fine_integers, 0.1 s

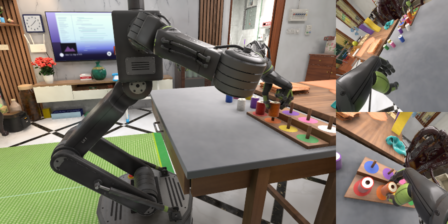R 499 -249 813, 3 1 -100, 97 -24 2, 29, tips 15 27 124, 24 72 126, 7 71 125, -10 43 55, -22 42 51. L 305 356 885, 7 -6 -100, -76 65 -9, 30, tips 15 -25 124, 21 -69 126, 4 -69 125, -12 -69 122, -28 -72 109. Base. Camera -14 -855 1041, 16 93 -33, 98 -18 -2
49938,-24853,81320,24691,19276,435,2864,1500,2744,12360,2417,7158,12562,651,7058,12514,-1003,4328,5544,-2194,4203,5085,30471,35594,88497,-12961,28167,-1233,2959,1480,-2465,12437,2114,-6915,12560,393,-6934,12545,-1247,-6943,12179,-2772,-7194,10940,0,0,0

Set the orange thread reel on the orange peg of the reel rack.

49945,-24809,80769,24699,19276,436,1346,1695,3756,12142,2305,6447,12404,652,6794,12461,-1036,4275,5560,-2155,4202,5085,30486,35608,88484,-12957,28159,-1239,2953,1497,-2515,12420,2110,-6947,12562,389,-6865,12535,-1280,-6889,12171,-2774,-7209,10941,14,2,0
